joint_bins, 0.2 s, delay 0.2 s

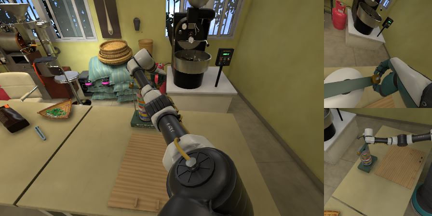R joints 57 46 43 -11 -92 65, 418 -737 324, 0 1 -100, -24 -97 -1, 22, tips 11 27 124, 24 65 125, 6 64 125, -10 40 59, -21 40 53. Torso joints 453. Base. Head -62 38. Camera 33 -81 748, 37 -69 -63, -88 -47 0

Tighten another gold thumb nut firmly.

126 129 131 130 128 126 19 127 124 130 129 130 129 128 130 129 128 128 128 128 128 128 128 128 128 128 128 128
